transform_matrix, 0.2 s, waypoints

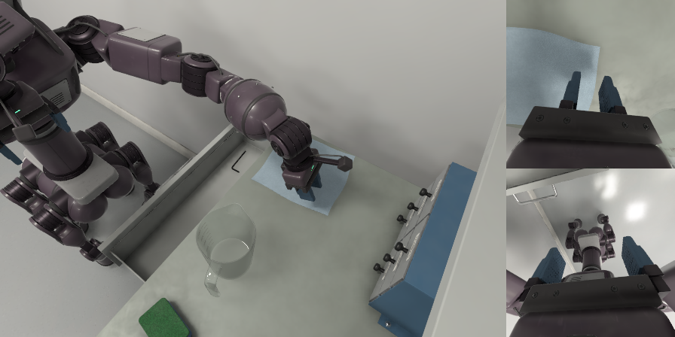R 523 -83 1136, 0 0 -100, 0 -100 0, 94. L 985 250 948, 38 9 -92, 12 -99 -5, 32. Camera 1100 -144 1565, -35 47 -81, 81 59 -1
right matrix: 1.000 0.000 0.000 0.523 0.000 -1.000 -0.001 -0.083 0.000 0.001 -1.000 1.136; gripper: 0.094
left matrix: 0.917 0.116 0.382 0.985 0.089 -0.992 0.089 0.250 0.389 -0.047 -0.920 0.948; gripper: 0.032

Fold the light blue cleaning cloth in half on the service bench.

right matrix: 1.000 0.000 0.000 0.523 0.000 -1.000 0.000 -0.084 0.000 0.000 -1.000 1.136
left matrix: 0.912 0.114 0.393 0.990 0.085 -0.992 0.091 0.248 0.400 -0.050 -0.915 0.946
